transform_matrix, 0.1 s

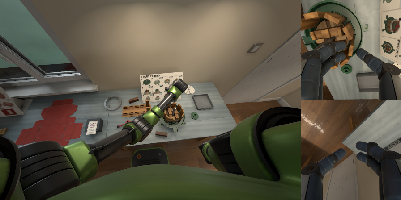R 149 -701 313, 13 -11 -98, 64 77 0, 19, tips 0 -19 145, 12 18 146, -12 18 146. L 522 -243 234, -8 3 -100, 96 -26 -8, 19, tips 0 19 146, 12 -17 147, -12 -18 147. Base. Head -6 59. Camera 100 -11 950, 51 -5 -86, -10 -99 0
right matrix: -0.753 0.644 0.135 0.149 0.634 0.765 -0.113 -0.701 -0.176 0.001 -0.984 0.313; gripper: 0.019; thumb: 0.000 -0.019 0.145; index: 0.012 0.018 0.146; middle: -0.012 0.018 0.146
left matrix: 0.257 0.963 -0.075 0.522 0.966 -0.256 0.028 -0.243 0.008 -0.080 -0.997 0.234; gripper: 0.019; thumb: 0.000 0.019 0.146; index: 0.012 -0.017 0.147; middle: -0.012 -0.018 0.147
base: 0.000 0.000 0.000
head: -0.101 1.029

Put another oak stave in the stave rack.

right matrix: -0.753 0.644 0.135 0.150 0.634 0.765 -0.112 -0.701 -0.176 0.001 -0.984 0.313; thumb: 0.000 -0.018 0.145; middle: -0.012 0.017 0.146
left matrix: 0.299 0.950 -0.085 0.512 0.954 -0.298 0.025 -0.271 -0.001 -0.088 -0.996 0.191
